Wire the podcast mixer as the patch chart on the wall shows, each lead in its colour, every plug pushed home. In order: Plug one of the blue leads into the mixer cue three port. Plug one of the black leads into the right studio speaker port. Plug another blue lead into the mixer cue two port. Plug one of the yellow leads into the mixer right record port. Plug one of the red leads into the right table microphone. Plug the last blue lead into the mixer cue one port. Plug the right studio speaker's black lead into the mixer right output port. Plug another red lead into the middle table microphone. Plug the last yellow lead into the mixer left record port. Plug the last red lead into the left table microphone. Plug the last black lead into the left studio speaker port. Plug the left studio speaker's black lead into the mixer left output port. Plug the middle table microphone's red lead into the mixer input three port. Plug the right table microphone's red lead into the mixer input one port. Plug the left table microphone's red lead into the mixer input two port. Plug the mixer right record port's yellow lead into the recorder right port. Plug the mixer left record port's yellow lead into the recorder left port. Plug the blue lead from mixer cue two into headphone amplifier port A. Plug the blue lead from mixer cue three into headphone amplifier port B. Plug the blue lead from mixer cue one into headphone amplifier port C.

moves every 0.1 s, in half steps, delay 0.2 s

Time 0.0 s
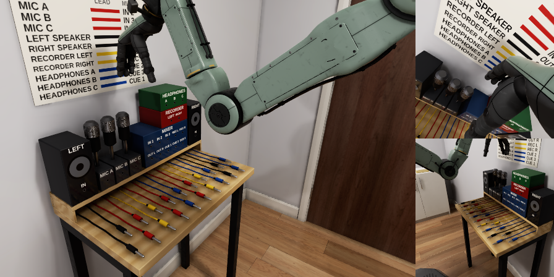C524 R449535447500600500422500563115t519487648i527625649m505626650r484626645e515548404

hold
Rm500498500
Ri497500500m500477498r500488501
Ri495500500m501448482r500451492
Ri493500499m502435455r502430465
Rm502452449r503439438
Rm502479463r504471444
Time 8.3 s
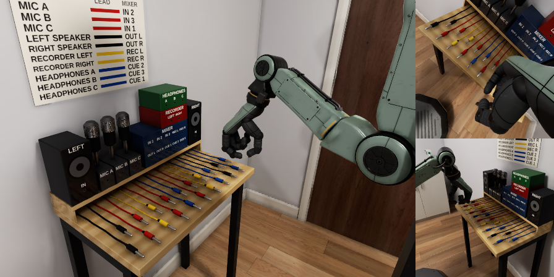C524 R531591425528594480415534540005t522539628i524573630m508553589r487548580e591557364

B537500500
B546500500
B551500500
R500500500 B554500500
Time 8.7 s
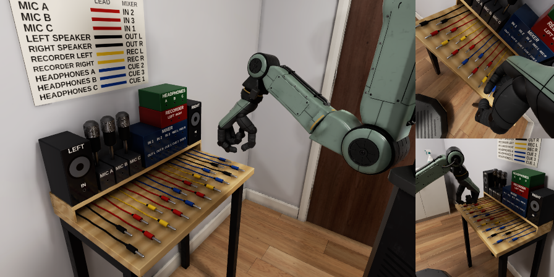C524 R527591437528594480415534540005t522539628i524573630m508553589r487548580e588557374

B553500499
B549500499
B541500500
B532500500
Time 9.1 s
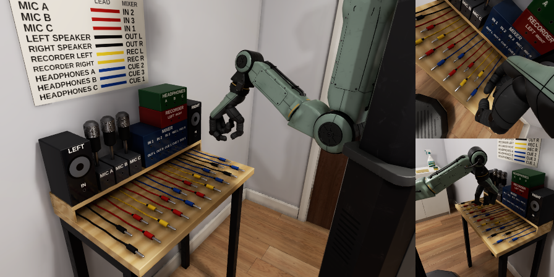C524 R521591460528594480415534540005t522539628i524573630m508553589r487548580e582557396

B520500500
B508500500
hold
hold
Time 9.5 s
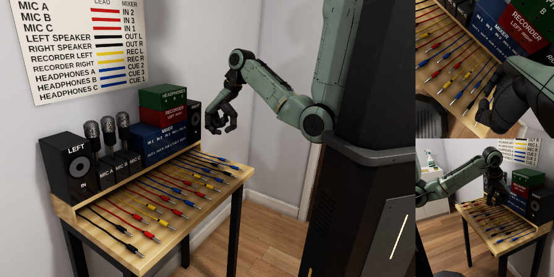C524 R518591472528594480415534540005t522539628i524573630m508553589r487548580e578557410

hold
hold
hold
hold
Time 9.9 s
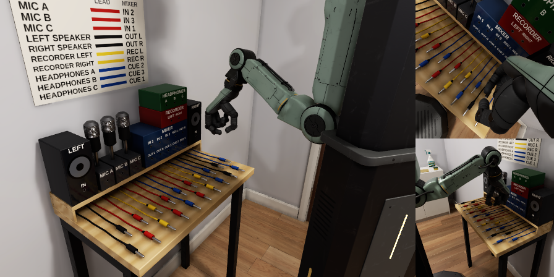C524 R518591471528594480415534540005t522539628i524573630m508553589r487548580e578557410

hold
R501506504502492502500
R503516513503480505500
R507532522505466507500
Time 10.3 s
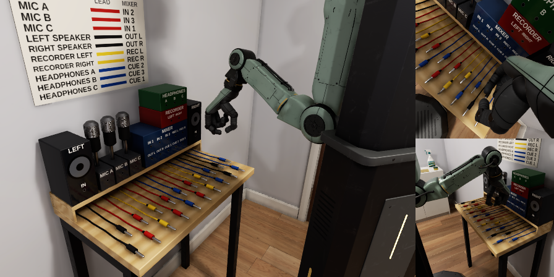C524 R518591471528594481414534539005t522539628i524573630m508553589r487548580e578557410

R512544529506454512500
R513550534505448513500
R512552536503444513500
R514554536503442515500
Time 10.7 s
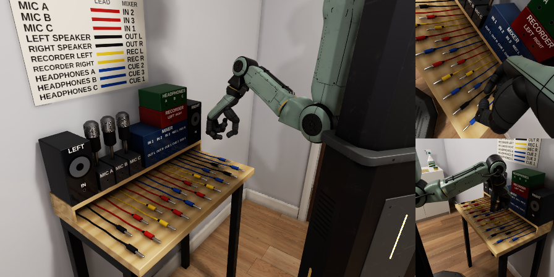C524 R520599477526596492405527513005t523539628i524573630m508553589r487548580e577557411

R514552536502442517500
R513554534500440516500
R514556530496440516500
R512558527495440513500
